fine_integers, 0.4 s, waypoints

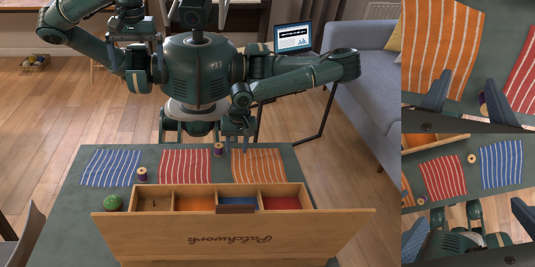R 312 -163 392, 0 0 -100, 0 -100 0, 110. L 298 124 79, 0 0 -100, 0 -100 0, 45. Base. Camera 1060 -9 746, -79 1 -62, 2 100 0
31227,-16327,39158,-31393,22,8,11000,29830,12443,7860,-31398,-51,57,4487,0,0,0

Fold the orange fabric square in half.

31239,-16306,39156,-31396,21,10,11000,29721,13131,1031,-31401,-44,56,4087,-15,-7,1
